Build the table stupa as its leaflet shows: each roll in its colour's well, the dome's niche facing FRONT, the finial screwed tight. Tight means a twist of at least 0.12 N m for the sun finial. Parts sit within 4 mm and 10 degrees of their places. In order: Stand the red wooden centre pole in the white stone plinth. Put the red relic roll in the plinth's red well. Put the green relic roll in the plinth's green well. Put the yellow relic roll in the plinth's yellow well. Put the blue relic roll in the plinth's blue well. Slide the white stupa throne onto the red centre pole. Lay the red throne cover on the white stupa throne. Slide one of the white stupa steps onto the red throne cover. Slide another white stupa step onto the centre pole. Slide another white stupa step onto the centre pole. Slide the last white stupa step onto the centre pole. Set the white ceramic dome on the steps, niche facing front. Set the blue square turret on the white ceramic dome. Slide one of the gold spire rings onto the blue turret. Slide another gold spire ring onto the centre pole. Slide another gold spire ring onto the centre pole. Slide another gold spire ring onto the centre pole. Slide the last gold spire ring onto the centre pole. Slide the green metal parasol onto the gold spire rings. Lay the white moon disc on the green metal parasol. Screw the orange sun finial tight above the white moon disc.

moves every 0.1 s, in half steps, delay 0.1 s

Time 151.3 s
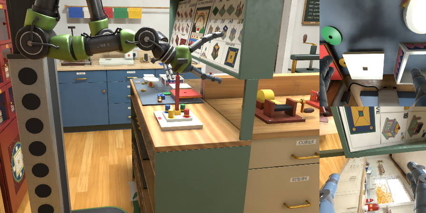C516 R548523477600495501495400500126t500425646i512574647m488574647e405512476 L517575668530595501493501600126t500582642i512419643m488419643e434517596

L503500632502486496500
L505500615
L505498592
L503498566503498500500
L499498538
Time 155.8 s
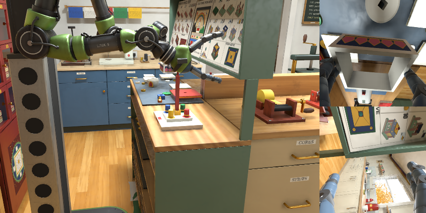C516 R548523478600495501495400500126t500425646i512574647m488574647e405512476 L515559684533594506482500598120t500568646i512430647m488431647e439514604

L474456364500516500500
L475458365498526501500
L478458366498536501500
L482456368498544501500
L488454366499548498500
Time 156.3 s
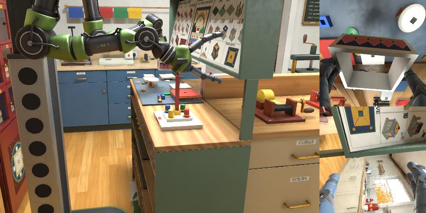C516 R548523477600495501495400500126t500425646i512574647m488574647e405512476 L510550656532595501498499600120t500568646i512430647m488431647e426518589

L495448365499550498500
L501446366499550498500
L505442368500550500500
L507440368498550501500
L512440367497550500500
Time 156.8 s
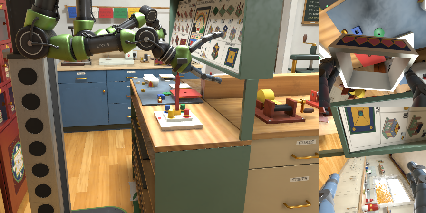C516 R548523477600495501495400500126t500425646i512574647m488574647e405512476 L509539628531595490533499595120t500568646i512430647m488431647e414518582

L515438368497550500500
L515438368499550498500
L513438369499550498500
L511438370497550500500
L514438373497550500500
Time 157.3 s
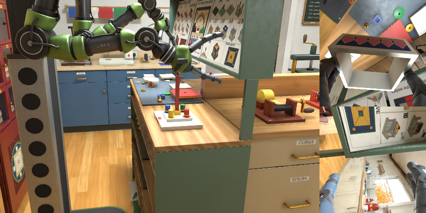C516 R548523477600495501495400500126t500425646i512574647m488574647e405512476 L511527600525595480563499577120t500568646i512430647m488431647e413518583

L518436373498550501500
L520438371500550500500
L520440369497550500500
L519444370497550500500
L517444371497550500500
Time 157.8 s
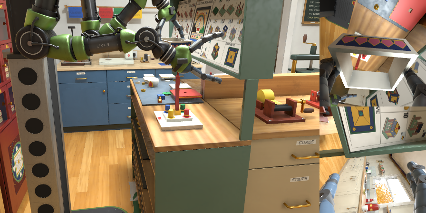C516 R548523477600495501495400500126t500425646i512574647m488574647e405512476 L515514574516595473586499550120t500568646i512430647m488431647e424518584

L519446370498548501500
L520448369500542500500
L521466370499534498500
L520490381497524500500
L512532407497514500500t500464503i500535505m500535505
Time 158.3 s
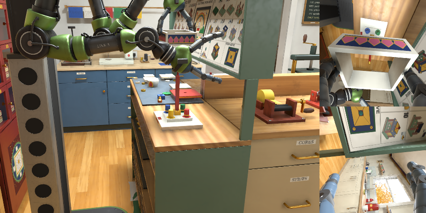C516 R548523477600495501495400500126t500425646i512574647m488574647e405512476 L518505549508595470597500524120t500568646i512430647m488431647e440516578

L506576445
L500612477
L498630497
L498638504
L499642506
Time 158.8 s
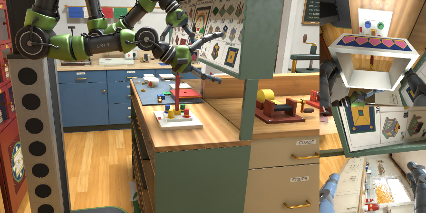C516 R548523477600495501495400500126t500425646i512574647m488574647e405512476 L520523537506595468598500518120t500568646i512431647m488432647e434517579

L501644504t500462503m500533504
L498646504
L495638504
L494626502
L493602500
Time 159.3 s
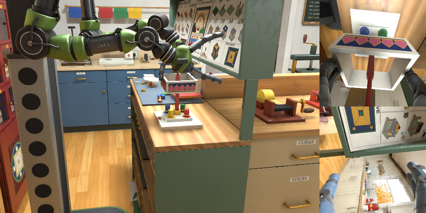C516 R548523477600495501495400500126t500425646i512574647m488574647e405512476 L520550537505595468598500517120t500568646i512431647m488432647e422518584

L494578502
L494552502
hold
hold
hold
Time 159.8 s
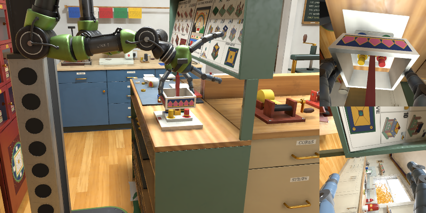C516 R548523477600495501495400500126t500425646i512574647m488574647e405512476 L520567537506595468598500518120t500568646i512431647m488432647e419518585

hold
L498498501
hold
hold
L497498502
hold
L497498502
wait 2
L497500500
L499504498499500498500
